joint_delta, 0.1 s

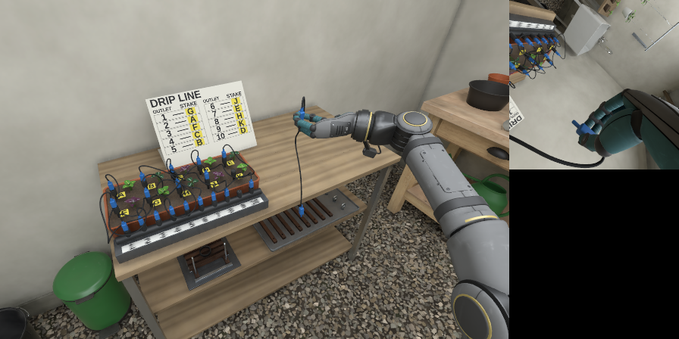R joints 20 14 0 65 82 66 -165, 598 2 1251, 99 15 -6, -15 99 0, 8, tips 13 29 104, 18 49 105, 4 50 105. Torso joints 416. Base. Camera 135 321 1544, 71 -31 -63, -40 -92 0

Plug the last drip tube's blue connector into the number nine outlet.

R501502500498500501500492t501514495i499491496m500495498 B486509500
